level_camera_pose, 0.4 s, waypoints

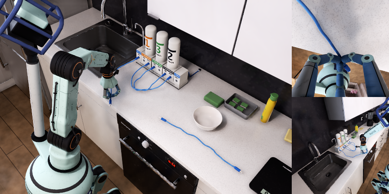R -202 1142 1148, 0 100 -6, 57 -5 -82, 2, tips 0 -8 133, 9 6 134, -8 3 133. Base. Camera 2080, 0 71 71, 100 0 0
R449785537500600494557495418002t500500500i500500500m500500500 B500500500

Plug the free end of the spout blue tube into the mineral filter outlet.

R454780538502600493574494433000t500511492i484490487m515493488
